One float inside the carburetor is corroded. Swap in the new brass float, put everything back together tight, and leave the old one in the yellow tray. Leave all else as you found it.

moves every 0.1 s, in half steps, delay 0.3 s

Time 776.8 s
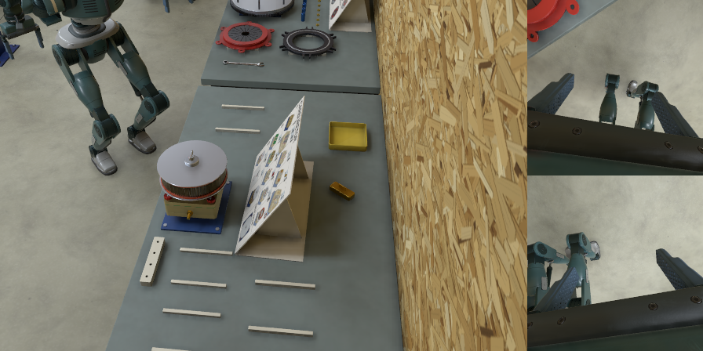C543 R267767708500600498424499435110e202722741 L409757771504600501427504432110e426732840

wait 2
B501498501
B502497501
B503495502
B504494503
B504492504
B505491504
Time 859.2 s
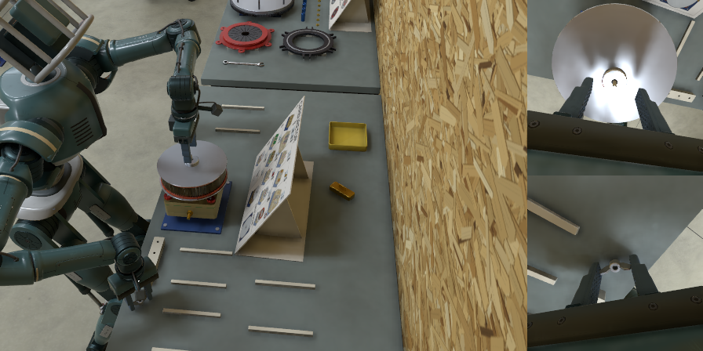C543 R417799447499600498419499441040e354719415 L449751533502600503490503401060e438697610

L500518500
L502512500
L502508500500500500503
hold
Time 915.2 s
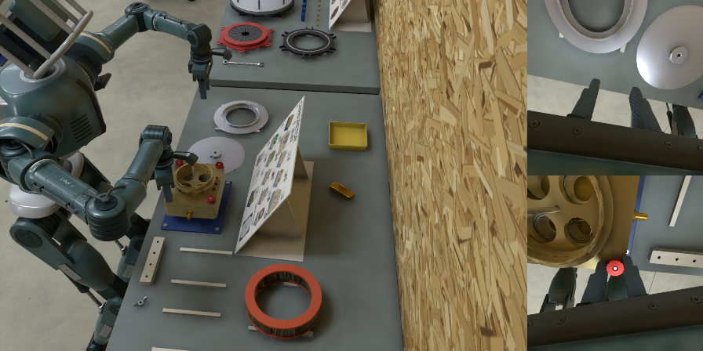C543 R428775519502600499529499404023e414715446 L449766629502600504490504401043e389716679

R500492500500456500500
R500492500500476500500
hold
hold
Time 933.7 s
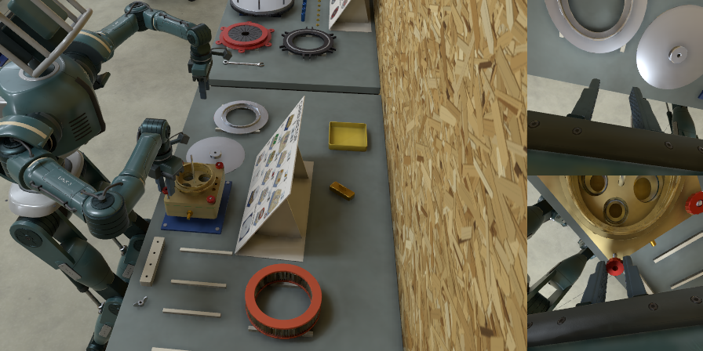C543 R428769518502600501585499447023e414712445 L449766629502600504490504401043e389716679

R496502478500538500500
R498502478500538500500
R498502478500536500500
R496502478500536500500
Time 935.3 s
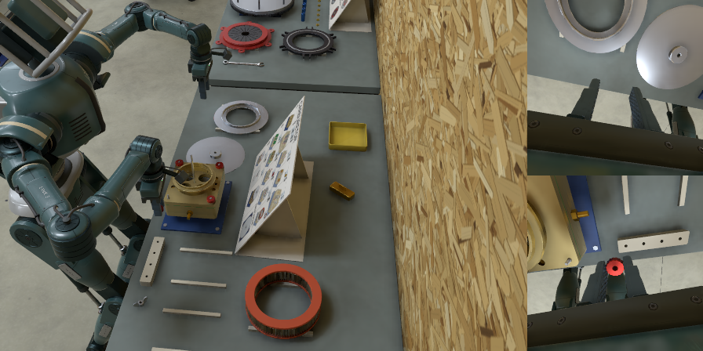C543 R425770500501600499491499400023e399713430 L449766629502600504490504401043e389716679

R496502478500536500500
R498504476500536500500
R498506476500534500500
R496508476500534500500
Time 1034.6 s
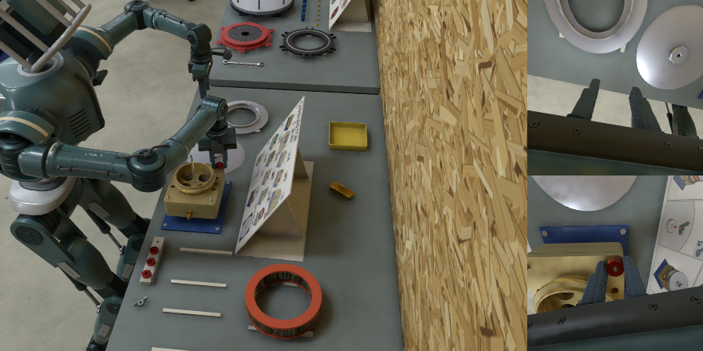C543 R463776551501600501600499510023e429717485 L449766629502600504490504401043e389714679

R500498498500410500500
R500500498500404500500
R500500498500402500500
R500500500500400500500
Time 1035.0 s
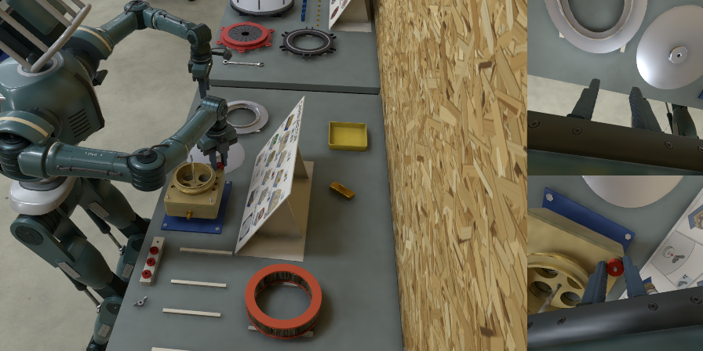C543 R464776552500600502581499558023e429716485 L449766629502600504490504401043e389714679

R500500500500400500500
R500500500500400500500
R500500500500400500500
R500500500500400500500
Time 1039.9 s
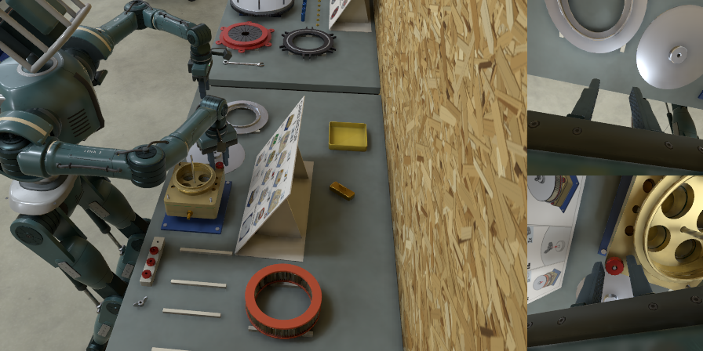C543 R463776553499600498406499467032e429714485 L449766629502600504490504401043e389714679

R500500500500602500500
R500500500500602500500
R500500500500602500500
R500500500500602500500
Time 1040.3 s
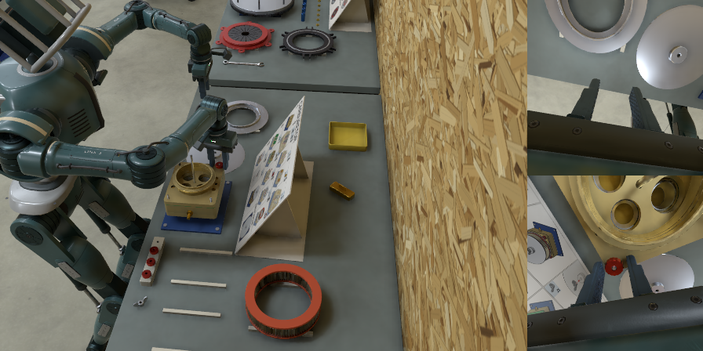C543 R463776553498600499410499544032e429714485 L449766629502600504490504401043e389714679

R500500500500602500500
R500500500500602500500
R500500500500602500500
R500500500500602500500
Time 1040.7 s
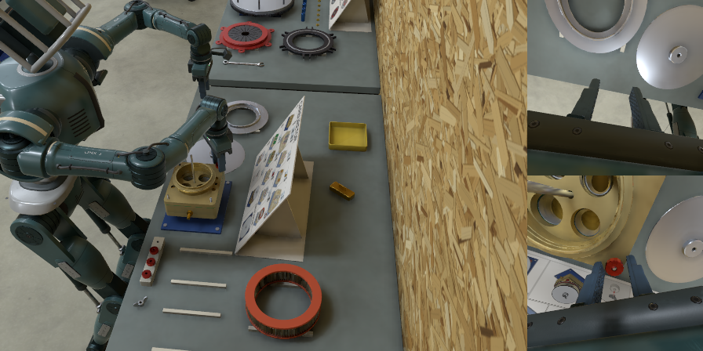C543 R464776553498600501467499594032e429715485 L449766629502600504490504401043e389714679

R500500500500602500500
R500500500500602500500
R500500500500602500500
R500500500500600500500
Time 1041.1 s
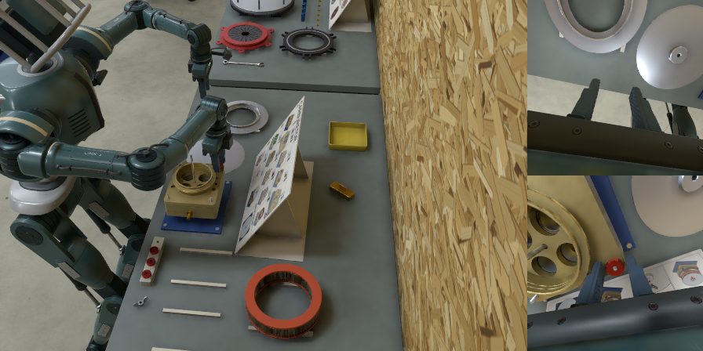C543 R464776552500600502543498590032e429715485 L449766629502600504490504401043e389714679

R500500500500592502500
R500500500500578502500
R500500500500556500500
R500500500500534500500
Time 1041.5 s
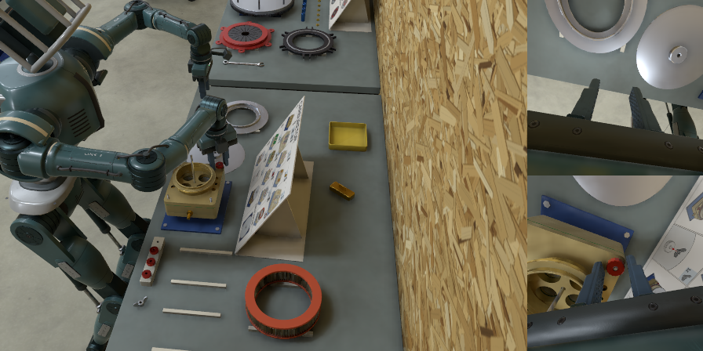C543 R463776551501600502594498535032e429716485 L449766629502600504490504401043e389714679

R500500500500516500500
hold
hold
R498500500500498500468
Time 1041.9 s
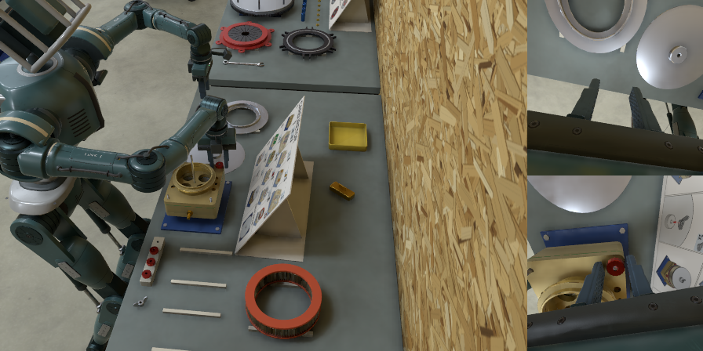C543 R463776551501600502600499498032e429717485 L449766629502600504490504401043e389714679

hold
hold
R498500500
hold
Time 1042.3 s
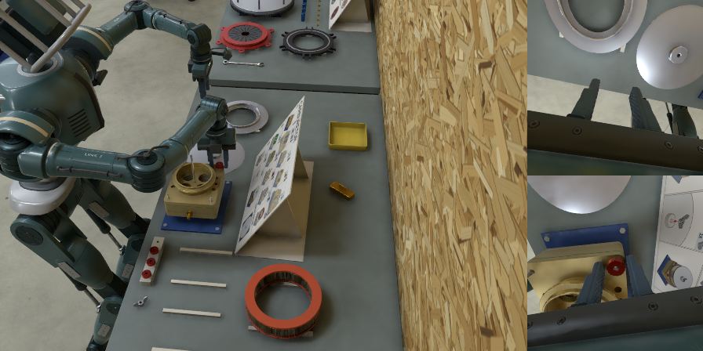C543 R463776551501600502600499498028e429717485 L449766629502600504490504401043e389714679

R498496500
R498490500
R498490500500490500500
R498490500500474500500
R498490500500452500500
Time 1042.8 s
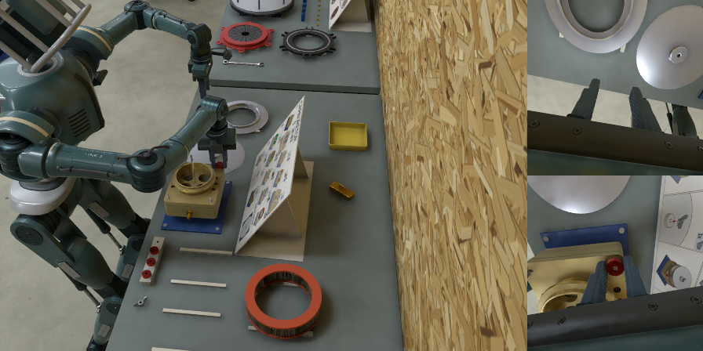C543 R463776551501600502600499498023e429717485 L449766629502600504490504401043e389714679

R498490500500432500500
R498490500500414500500
R498490500500402500500
R498490500500396500500
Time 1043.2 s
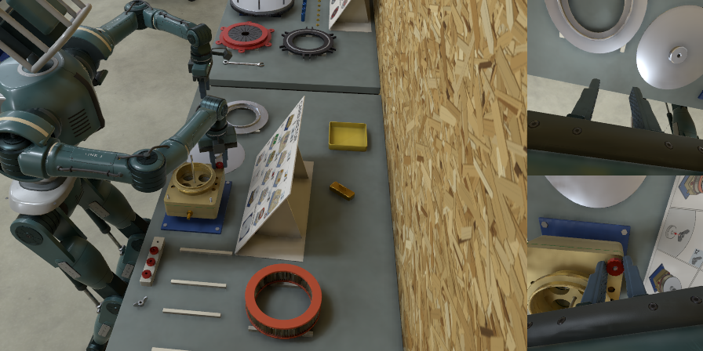C543 R463776551501600502597499524023e429717485 L449766629502600504490504401043e389714679

R498490500500396500500
R498490500500396500500
R498490500500396500500
R498490500500396500500
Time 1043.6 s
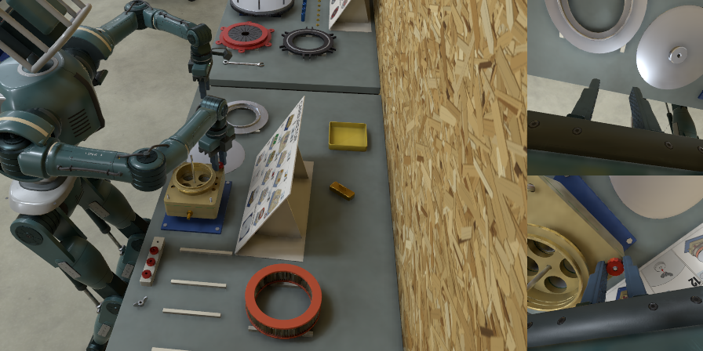C543 R464776552499600502556499583023e429716485 L449766629502600504490504401043e389714679

R498490500500396500500
R498490500500396498500
R498490500500396500500
R498490500500396500500
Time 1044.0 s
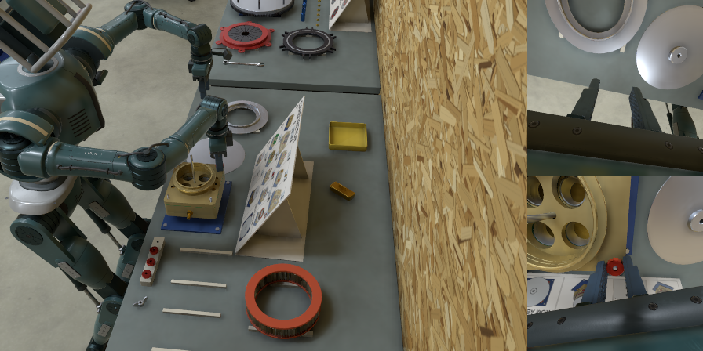C543 R464776552498600501480499598023e429715485 L449766629502600504490504401043e389714679

R498490500500396500500
R498490502500396500500
R498490502500396500500
R498490502500396500500
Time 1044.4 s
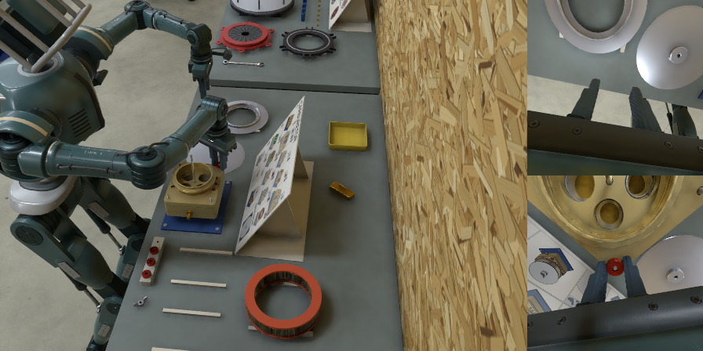C543 R464776553498600500417499556023e429714485 L449766629502600504490504401043e389714679

R498490502500396500500
R498490502500394500500
R498490502500396500500
R498490502500396500500
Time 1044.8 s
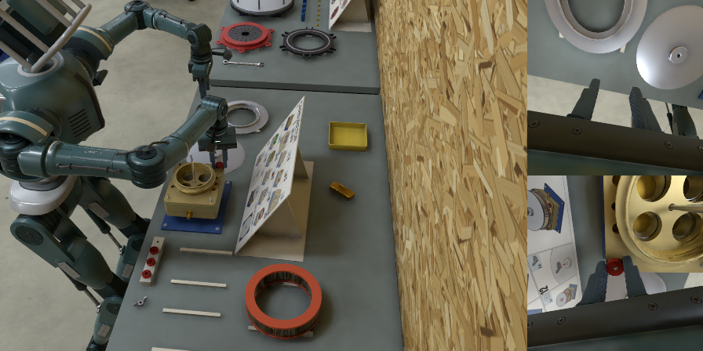C543 R463776553499600498402499481023e429714485 L449766629502600504490504401043e389714679

R496490502500396500500
R496492502500396500500
R496492500500394502500
R496492500500394502500
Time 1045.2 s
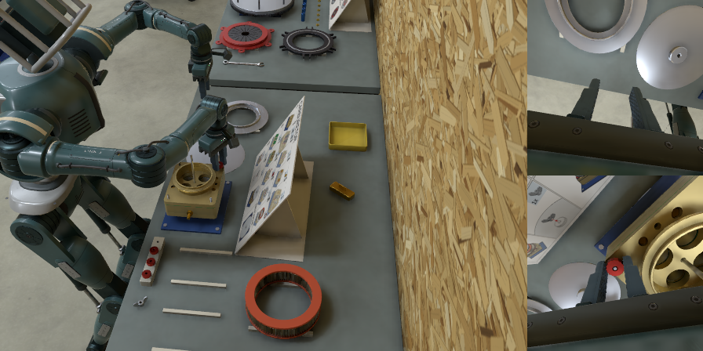C543 R462776552501600498444499417023e429713485 L449766629502600504490504401043e389714679

R496492500500398500500
R496492500500408500500
R496492500500420502500
R496492500500442502500
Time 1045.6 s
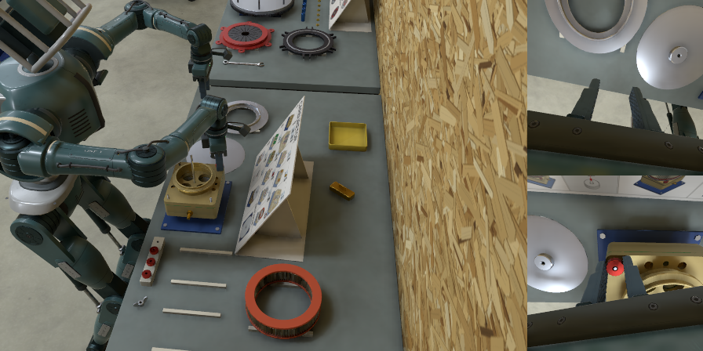C543 R462776552502600499529499404023e429713485 L449766629502600504490504401043e389714679

R498492500500464500500
R498492500500482500500
hold
hold
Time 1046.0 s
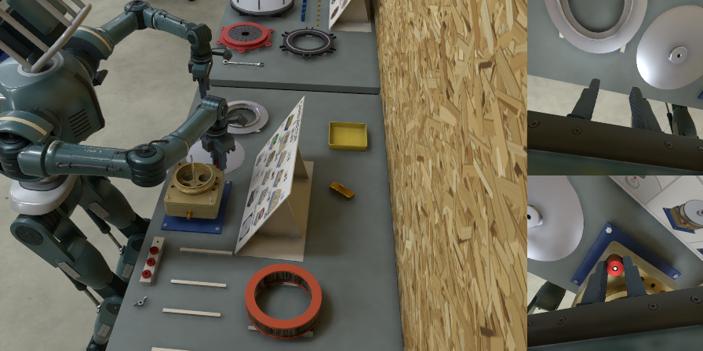C543 R463776552502600500565499424023e429713485 L449766629502600504490504401043e389714679

R498492500500500500515
R498492500500500500509
hold
hold
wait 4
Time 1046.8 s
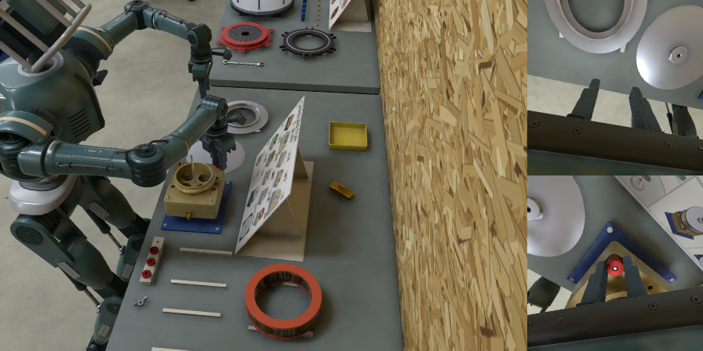C543 R463776551502600500569499428023e429713485 L449766629502600504490504401043e389714679

hold
R500504500
R500508500500502500500
R500506500500510500500
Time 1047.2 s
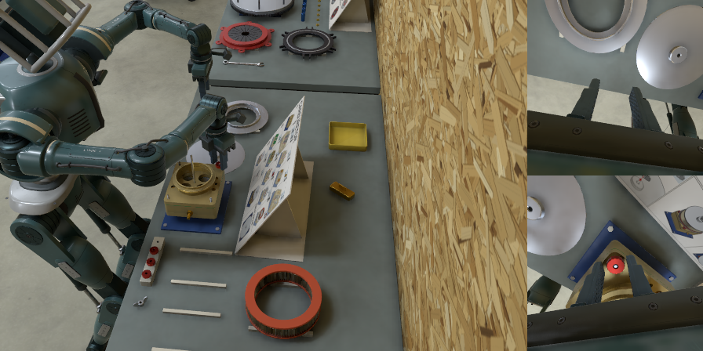C543 R462775551502600500569499428032e429712485 L449766629502600504490504401043e389714679

R500502500500524500500
R500500500500546500500
R500500500500568500500
R500500500500586500500
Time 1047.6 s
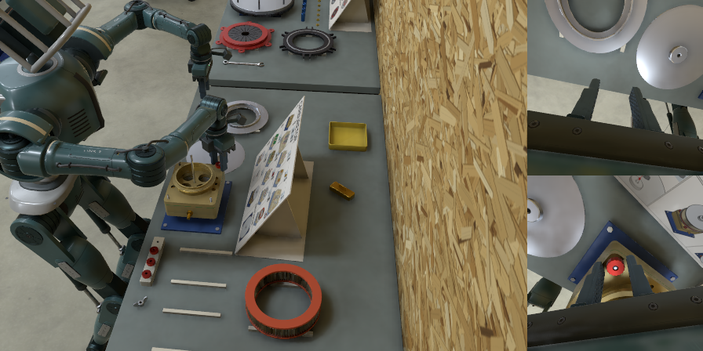C543 R462776551502600500566499425032e429713485 L449766629502600504490504401043e389714679

R498500500500598500500
R498500500500602500500
R500500500500602500500
R502500500500602500500
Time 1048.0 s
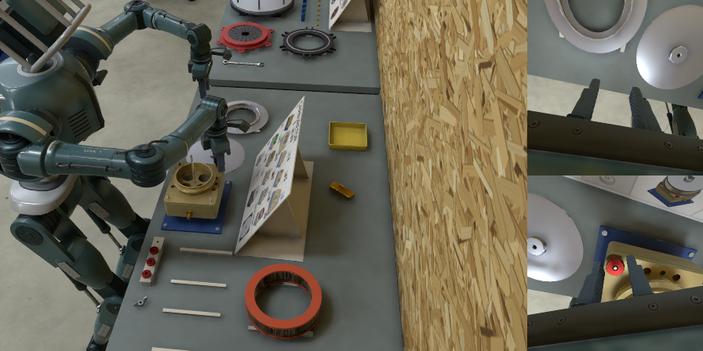C543 R462776552502600499523499403032e429713485 L449766629502600504490504401043e389714679

R500500500500602500500
R500500500500602500500
R500498500500602500500
R500498500500602500500
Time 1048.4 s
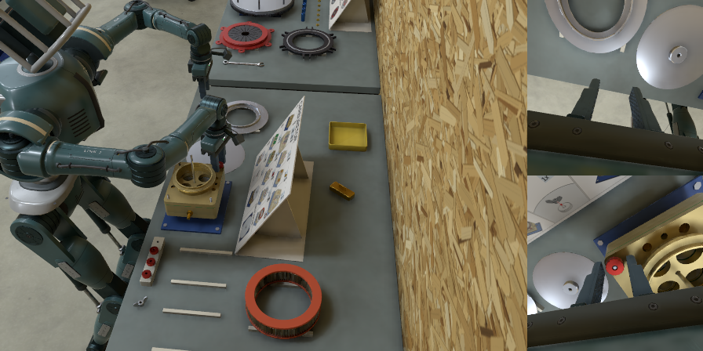C543 R462776553501600498448499414032e429713486 L449766629502600504490504401043e389714679

R500500500500604500500
R500500500500602500500
R500500500500602500500
R500500500500602498500
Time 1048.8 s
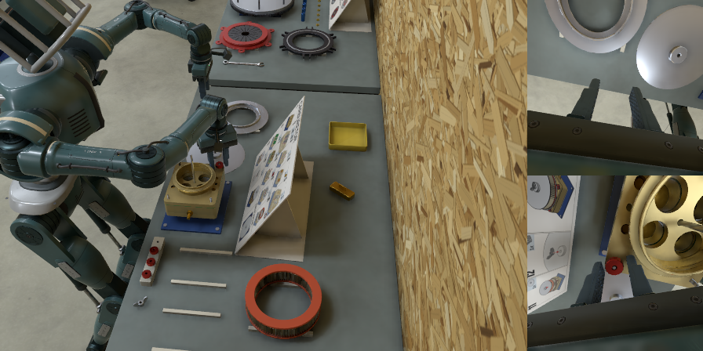C543 R463775553499600498403499476032e429714486 L449766629502600504490504401043e389714679

R500500500500602498500
R500500500500602500500
R500500500500602500500
R500500500500602500500
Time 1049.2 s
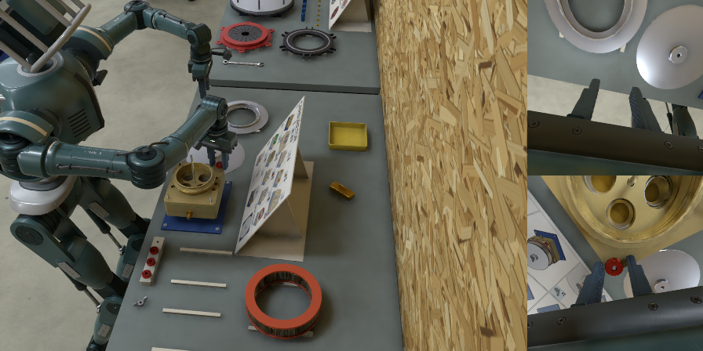C543 R463776553499600499420499560032e429715485 L449766629502600504490504401043e389714679

R500500500500602500500
R500500500500604500500
R500500500500602500500
R500500500500602500500
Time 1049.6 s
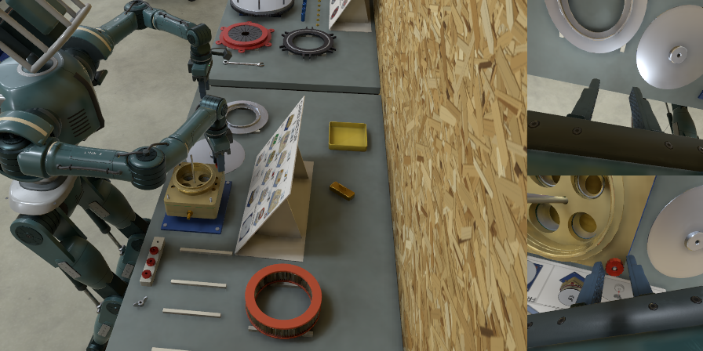C543 R464776552499600501476499597032e429715485 L449766629502600504490504401043e389714679

R500500500500602500500
R500500500500602500500
R500500500500600500500
R500500500500592500500
